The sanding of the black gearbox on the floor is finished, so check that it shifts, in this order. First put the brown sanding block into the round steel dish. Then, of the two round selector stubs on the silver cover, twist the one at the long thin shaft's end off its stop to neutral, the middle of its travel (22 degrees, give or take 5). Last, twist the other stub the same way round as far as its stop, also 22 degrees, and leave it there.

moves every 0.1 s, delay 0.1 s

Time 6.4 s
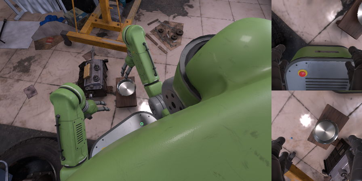C566 R497649349500600501419500441126t518426647i518574647m482574647r482426647e527614285 L446649283500600500581500558126t518574647i518426647m482426647r482574647e452614211

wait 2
R502501501501500499500
R504502503502501497500
R506504506502501495500
R509506508503501493500 L500499499
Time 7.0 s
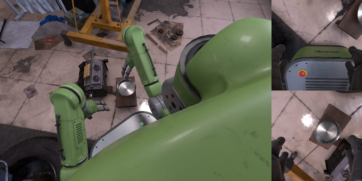C566 R499650351504600503419505442126t518426647i518574647m482574647r482426647e526615285 L446649283500600500581500558126t518574647i518426647m482426647r482574647e452614211

R511508511505501491500e498503501
R513508513507502489500e498503501
R514508516508502488500e497505502
R515506520510502486500e497506503
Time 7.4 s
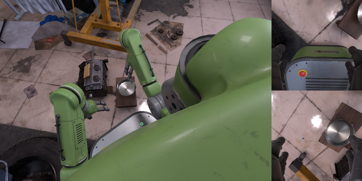C566 R504654357519598511419522445126t518426647i518574647m482574647r482426647e525617286 L446649283500600500581500558126t518574647i518426647m482426647r482574647e452614211

R515505523512501485500e496506503
R514503526514500484500
R512500530516499484500
R509497533519498484500e495507503
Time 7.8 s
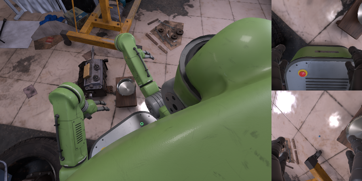C566 R511654369541587528427550452126t518426647i518574647m482574647r482426647e523619288 L446648283500600500581500558126t518574647i518426647m482426647r482574647e452613211

R503493536521496484500
R496489538523494485500
R488486540525492486500e493509503
R478483540526488487500
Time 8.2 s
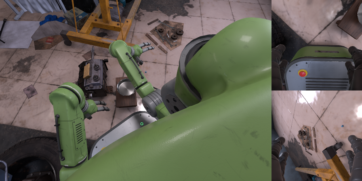C566 R510650386555562556445577468126t518426647i518574647m482574647r482426647e520623290 L446648283500600500581500558126t518574647i518426647m482426647r482574647e452614211

R467481539527484489500
R455480536527481491500
R444479531525477492500
R434478526523473491500
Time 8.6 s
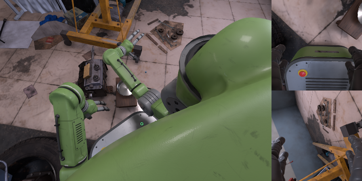C566 R492641402543528586463592488126t518426647i518574647m482574647r482426647e515626292 L446648283500600500581500558126t518574647i518426647m482426647r482574647e452614211

R430476521520469487500e493503502
R431473517517468482500
R435471513515469475500
R437472508515470469500
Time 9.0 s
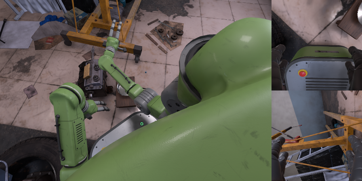C566 R462630411505499600491600502126t518426647i518574647m482574647r482426647e512627294 L446649283500600500581500558126t518574647i518426647m482426647r482574647e452614211

R439476502515470465500
R441484496515471464500
R442493490515472463500
R444502485515473462500
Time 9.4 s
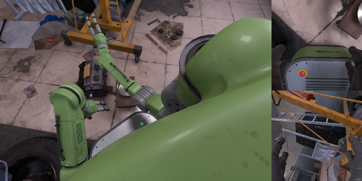C566 R432623409456488589541585532126t518426647i518574647m482574647r482426647e511626296 L446649283500600500581500558126t518574647i518426647m482426647r482574647e452614211

R448510480515473463500
R453518477514472465500
R458524475513472466500
R464529474512473466500
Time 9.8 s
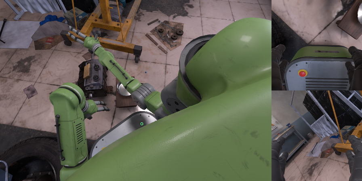C566 R411632399423504563557549566126t518426647i518574647m482574647r482426647e509626300 L446649283500600500581500558126t518574647i518426647m482426647r482574647e452614211

R471532474510474467500
R478532475509474470500
R482529477507475472500e488491517
R483522480504476474500
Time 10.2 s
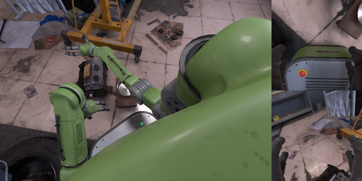C566 R401645389413530539545520587126t518426647i518574647m482574647r482426647e505622305 L446649283500600500581500558126t518574647i518426647m482426647r482574647e452614211

R483514483501478476500
R485506486499480478500
R489501488499483479500
R494497490500485480500
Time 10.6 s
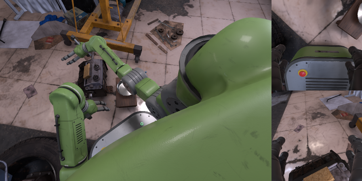C566 R395649382419558514523508597126t518426647i518574647m482574647r482426647e496612314 L446649282500600500581500558126t518574647i518426647m482426647r482574647e453614211

R499495493500486480500
R503493495500487481500
R507492497500489482500
R509490498501491483500
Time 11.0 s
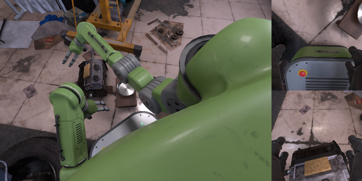C566 R396648379437577501506503600126t518426647i518574647m482574647r482426647e489599321 L446649282500600500581500558126t518574647i518426647m482426647r482574647e453614211

R510489499501492485500
R510489499501493487500
R510489500501494488500
R509490501501496489500
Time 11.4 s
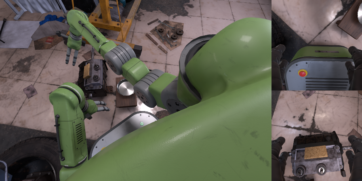C566 R401644379453588497496501600126t518426647i518574647m482574647r482426647e484589324 L446649282500600500581500558126t518574647i518426647m482426647r482574647e453614211

R508491501501497491500
R507491501501497493500
R506493501501498495500
R504496501501499496500
